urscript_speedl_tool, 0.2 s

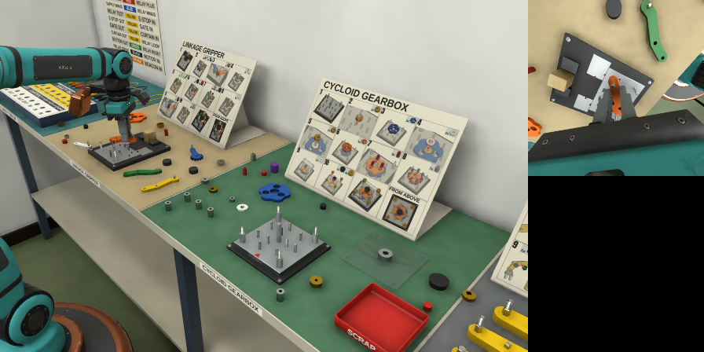R -425 569 1232, 0 100 0, -8 0 -100, 15. Base. Camera 1498, 0 50 87, 100 0 0

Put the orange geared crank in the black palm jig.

speedl(in_tool([0.001, 0.001, 0.010, 0.00, 0.00, 0.00]), a=5)
rq_move(255)
set_base([0.000, 0.000, 0.00])
